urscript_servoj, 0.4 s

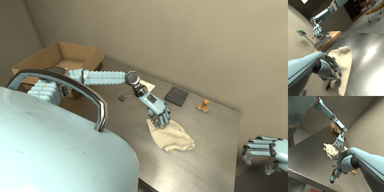R joints 61 88 -44 69 140 -89 -80, 498 -360 1024, 0 0 -100, 18 98 0, 36, tips 16 63 127, 25 116 128, 7 116 127, -11 117 123, -28 119 106. L joints 78 58 -68 90 126 -54 -58, 529 22 921, 1 -1 -100, 2 100 -1, 1, tips 16 -78 126, 25 -95 127, 6 -96 127, -11 -94 123, -28 -97 107. Torso joints 329. Camera 135 -91 1462, 66 33 -68, 51 -85 9
servoj([1.0697, 1.5395, -0.7666, 1.2062, 2.4467, -1.5620, -1.3884]) # right
rq_move(170) # right
set_thumb([0.016, 0.063, 0.127]) # right
set_index([0.025, 0.116, 0.128]) # right
set_middle([0.007, 0.116, 0.127]) # right
set_ring([-0.011, 0.117, 0.123]) # right
set_little([-0.028, 0.119, 0.106]) # right
servoj([1.3605, 1.0193, -1.1785, 1.5724, 2.2007, -0.9384, -1.0104]) # left
rq_move(253) # left
set_thumb([0.016, -0.078, 0.126]) # left
set_index([0.025, -0.095, 0.127]) # left
set_middle([0.006, -0.096, 0.127]) # left
set_ring([-0.011, -0.094, 0.123]) # left
set_little([-0.028, -0.097, 0.107]) # left
set_torso([0.329])

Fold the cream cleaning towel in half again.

set_thumb([0.016, 0.062, 0.127]) # right
set_little([-0.028, 0.120, 0.106]) # right
servoj([1.3527, 1.0126, -1.1790, 1.5661, 2.1968, -0.9353, -1.0167]) # left
rq_move(255) # left
set_thumb([0.016, -0.084, 0.125]) # left
set_index([0.025, -0.089, 0.127]) # left
set_middle([0.006, -0.089, 0.127]) # left
set_ring([-0.011, -0.091, 0.123]) # left
set_little([-0.028, -0.094, 0.107]) # left
